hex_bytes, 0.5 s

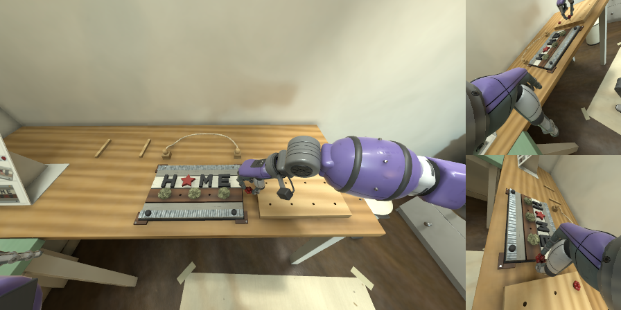R 51 438 264, 0 100 -1, -85 0 52, 12, tips 15 28 124, 15 64 125, 6 45 63, -10 43 56. L -458 393 29, 0 100 0, -50 0 -86, 66, tips 15 8 124, 15 -101 125, 6 -44 74, -10 -40 66. Base. Head 0 47. Camera 501, 0 73 69, 100 0 0

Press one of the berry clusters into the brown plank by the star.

AA3D1D802800800800FFF800800800800800800800800800800800800800800800800800800509800800800800800800800800800800800800800800800800800
